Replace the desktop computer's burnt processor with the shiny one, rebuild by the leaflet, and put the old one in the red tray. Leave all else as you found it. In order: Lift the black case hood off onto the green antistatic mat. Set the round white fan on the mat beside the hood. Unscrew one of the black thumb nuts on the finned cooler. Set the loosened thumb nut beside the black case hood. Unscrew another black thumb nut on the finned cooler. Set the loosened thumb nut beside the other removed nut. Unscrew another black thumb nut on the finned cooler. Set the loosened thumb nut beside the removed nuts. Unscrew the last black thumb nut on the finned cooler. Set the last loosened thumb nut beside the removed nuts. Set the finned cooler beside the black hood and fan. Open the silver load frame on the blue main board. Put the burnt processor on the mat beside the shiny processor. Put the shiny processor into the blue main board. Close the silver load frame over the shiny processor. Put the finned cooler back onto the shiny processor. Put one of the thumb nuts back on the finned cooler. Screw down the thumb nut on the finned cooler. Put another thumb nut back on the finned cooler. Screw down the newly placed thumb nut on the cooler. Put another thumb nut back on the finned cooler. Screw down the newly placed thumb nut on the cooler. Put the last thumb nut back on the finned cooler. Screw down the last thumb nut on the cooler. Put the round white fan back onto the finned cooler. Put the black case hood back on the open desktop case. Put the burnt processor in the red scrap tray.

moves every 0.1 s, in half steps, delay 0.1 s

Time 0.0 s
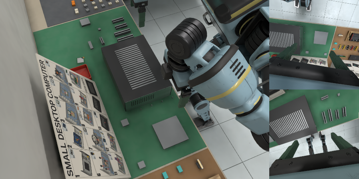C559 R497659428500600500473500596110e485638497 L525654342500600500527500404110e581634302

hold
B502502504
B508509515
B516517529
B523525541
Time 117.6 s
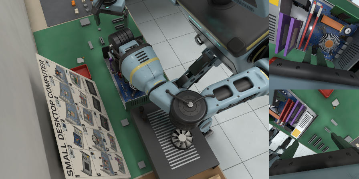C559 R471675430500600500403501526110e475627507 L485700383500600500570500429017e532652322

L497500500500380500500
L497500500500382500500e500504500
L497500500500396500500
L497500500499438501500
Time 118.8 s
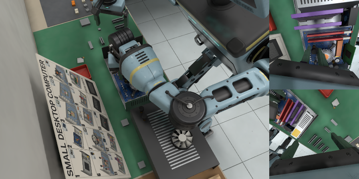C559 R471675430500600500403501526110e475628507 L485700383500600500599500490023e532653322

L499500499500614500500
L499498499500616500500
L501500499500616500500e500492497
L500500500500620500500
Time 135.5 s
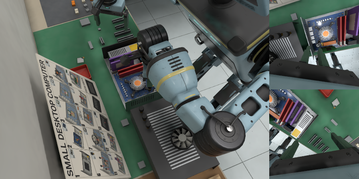C559 R471675430501600500403501526110e475627507 L508682368500600500526500597026e544642302

L504550522501578501500e492528506
L502544513500560500500e495524506
L502524504500530500500
L500508500
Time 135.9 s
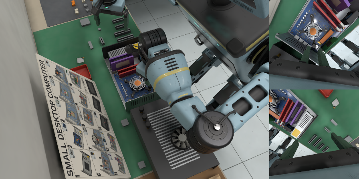C559 R471675430500600500403500526110e475627507 L509691372500600500570500571026e543647304

hold
L500498500500500500500
L500500500
hold
L500508500500500500505
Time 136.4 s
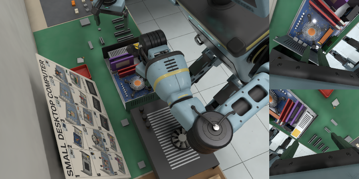C559 R471675430500600500403501526110e475627507 L509692372500600500571500571026e543647304

L500526497
L500540497
L499538499500500500497
L499528499
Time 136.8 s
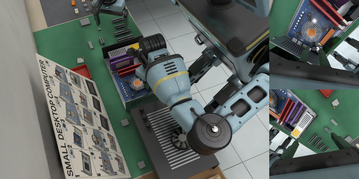C559 R471675430500600500403501526110e475627507 L509698372500600500571500571031e544651303

L499514499
L500504500
hold
hold
hold
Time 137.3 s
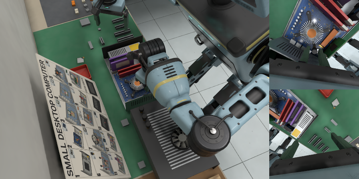C559 R471675430500600500403501526110e475627507 L509700372500600500571500571028e544652303

hold
L500500500500490500483
L500500500500474500500
L499500499500440500500
L499500499500406500500e500500500
